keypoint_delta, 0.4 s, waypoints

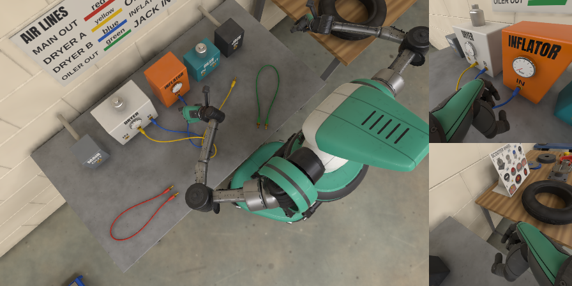R 373 1189 856, -63 77 10, 49 30 82, 13, tips 18 27 106, 17 67 107, 7 44 74, -10 40 66, -22 39 59. L -95 1262 490, -1 85 53, 98 -9 15, 13, tips 17 -27 107, 17 -67 108, 7 -43 74, -10 -40 66, -21 -39 59. Base. Camera 1347, 1 97 24, 100 -1 0

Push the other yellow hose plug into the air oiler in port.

R500500500498498497502501504t500500500i500500500m500500500r500500500l501500499 L602511587544502479537498510t500500500i500500500m500500500r500500500l501499499 B500500500
